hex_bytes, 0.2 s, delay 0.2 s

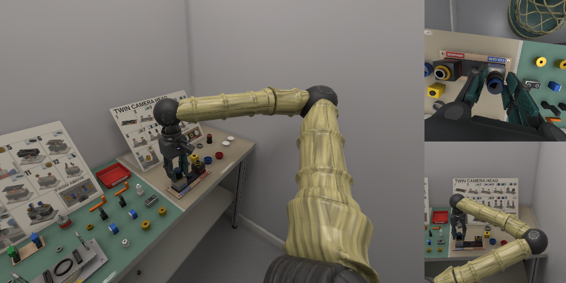R -129 406 461, 1 100 -1, -75 0 -67, 39. Base. Head -41 31. Camera 492, 0 51 86, 100 0 0

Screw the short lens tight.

8017FF8017F1804554A69800800800800800
